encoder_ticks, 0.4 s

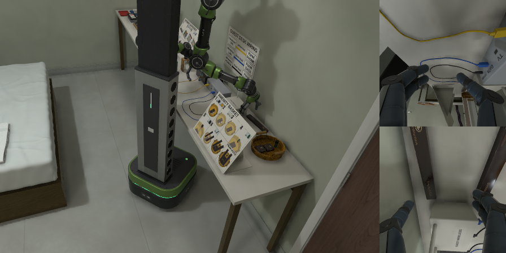R joints 78 -12 90 40 -57 119, 219 -528 84, 8 6 -100, -85 52 -4, 115, tips 0 -67 146, 12 65 147, -12 65 147. L joints -26 -7 86 51 -60 146, 311 -55 122, -44 -34 -83, 60 -80 1, 52, tips 0 35 145, 12 -35 146, -12 -34 146. Torso joints 843. Base. Camera -1458 -892 1208, 71 34 -62, 48 -87 8
2936,1917,3070,2503,1404,3401,115,0,-67,146,12,65,147,-12,65,147,1748,1966,3030,2632,1364,3713,52,0,35,145,12,-35,146,-12,-34,146,843,0,0,2048

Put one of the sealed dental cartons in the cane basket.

2907,1946,2997,2515,1456,3394,81,0,-49,145,12,47,146,-12,47,147,1748,1967,3030,2632,1364,3713,52,0,35,145,12,-34,146,-12,-35,146,843,0,0,2048
